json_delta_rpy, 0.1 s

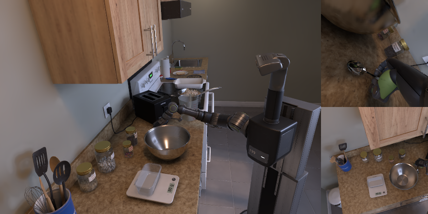R 339 -577 -1, 0 -16 -99, 100 -4 0, 4, tips 18 36 96, 22 62 96, 6 50 71, -12 46 64, -26 44 58. Camera 929 481 756, -46 -79 -41, -85 53 -7

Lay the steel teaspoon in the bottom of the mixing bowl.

{"arm": {"grip": 0.00, "index": {"index_x": 0.1, "index_y": -1.2, "index_z": -0.2}}}
